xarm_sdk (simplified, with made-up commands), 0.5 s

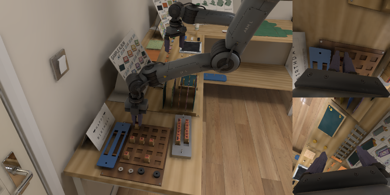R 340 -272 210, 0 0 -100, 71 71 0, 94. L 450 202 40, 0 0 -100, -100 1 0, 15. Base. Camera 238 953 735, 18 -79 -58, -98 -20 -2
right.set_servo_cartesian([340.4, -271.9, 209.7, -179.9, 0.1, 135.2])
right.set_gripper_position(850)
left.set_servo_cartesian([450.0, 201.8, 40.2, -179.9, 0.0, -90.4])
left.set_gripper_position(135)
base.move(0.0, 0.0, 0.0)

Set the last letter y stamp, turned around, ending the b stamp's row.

right.set_servo_cartesian([340.5, -272.1, 209.8, -179.9, 0.1, 135.2])
left.set_servo_cartesian([442.9, 204.3, 83.5, -180.1, 0.1, -96.2])
left.set_gripper_position(0)
base.move(-0.1, 0.0, 0.0)
